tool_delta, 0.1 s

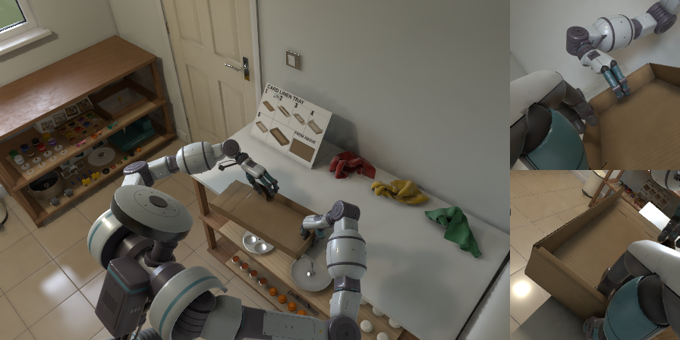R 157 1471 1043, -1 100 1, -87 -1 49, 3, tips 22 49 151, 29 74 153, 5 71 153. L -34 1424 1286, 39 87 -32, -68 50 54, 74, tips 22 -11 153, 30 -106 155, 6 -106 154. Base. Camera 2293, -4 71 71, 100 6 0

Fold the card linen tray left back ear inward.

R499500511501500500497t503525489i500482493m500494498 L490496503500500500499t500499500i500500500m500500500 B500500500
